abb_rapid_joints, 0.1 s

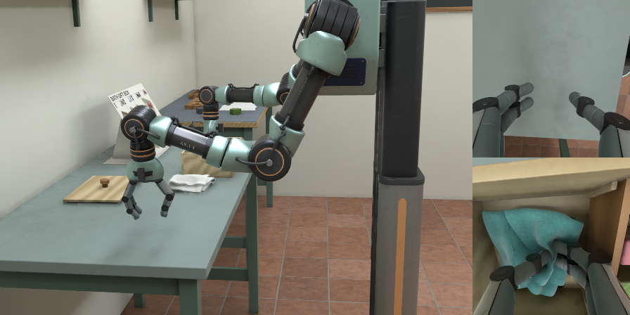R joints 19 39 65 41 -90 76, 482 -518 38, 0 9 -100, -1 -100 -9, 2, tips 0 -9 143, 12 10 145, -12 11 146. L joints 19 0 91 11 -110 4, 512 198 85, -1 -17 -98, -100 -1 1, 50, tips 0 34 146, 12 -33 147, -12 -33 147. Torso joints 800. Base. Camera 110 1551 563, 13 -96 -24, -99 -13 -2
T_ROB_R: MoveAbsJ [18.8,38.7,65.2,41.2,-90.0,75.6], vmax, fine, tool0;
T_ROB_R: g_MoveTo 1.8;
T_ROB_R: Set_thumb [0.0,-8.5,142.9];
T_ROB_R: Set_index [11.5,10.1,145.0];
T_ROB_R: Set_middle [-11.5,10.6,145.7];
T_ROB_L: MoveAbsJ [19.3,0.2,90.6,10.8,-109.8,4.4], vmax, fine, tool0;
T_ROB_L: g_MoveTo 50.1;
T_ROB_L: Set_thumb [0.0,34.2,145.6];
T_ROB_L: Set_index [11.5,-32.9,146.8];
T_ROB_L: Set_middle [-11.5,-33.1,146.8];
Set_torso [800.2];
Set_base [0.0,0.0,0.0];

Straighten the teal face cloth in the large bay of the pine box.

T_ROB_R: MoveAbsJ [19.2,38.4,65.0,41.4,-90.4,75.5], vmax, fine, tool0;
T_ROB_R: g_MoveTo 15.8;
T_ROB_R: Set_thumb [0.0,-18.1,145.9];
T_ROB_R: Set_index [11.5,16.7,147.0];
T_ROB_R: Set_middle [-11.5,17.1,146.7];
T_ROB_L: g_MoveTo 49.9;
T_ROB_L: Set_thumb [0.0,34.9,145.6];
T_ROB_L: Set_index [11.5,-32.5,146.7];
T_ROB_L: Set_middle [-11.5,-32.7,146.7];
Set_base [0.0,0.2,0.0];
